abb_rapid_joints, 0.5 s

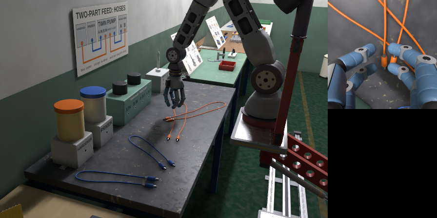R joints 7 27 128 0 25 -155, 688 -54 73, -1 0 -100, -85 53 1, 18, tips 18 -17 146, 18 17 147, -18 17 146, -18 -17 146. Torso joints 430. Base. Camera 277 1305 654, 30 -87 -39, -94 -34 4
MoveAbsJ [7.3,26.9,128.4,-0.4,25.0,-155.3], vmax, fine, tool0;
g_MoveTo 17.8;
Set_thumb [18.4,-17.0,146.4];
Set_index [18.4,16.8,146.9];
Set_middle [-18.4,16.7,146.3];
Set_ring [-18.4,-16.8,146.2];
Set_torso [430.0];
Set_base [0.0,0.0,0.0];

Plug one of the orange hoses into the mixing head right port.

MoveAbsJ [6.8,28.6,128.6,-0.1,23.1,-155.0], vmax, fine, tool0;
g_MoveTo 18.2;
Set_thumb [18.4,-17.2,146.5];
Set_index [18.4,17.4,146.1];
Set_middle [-18.4,17.0,146.4];
Set_ring [-18.4,-17.2,146.4];
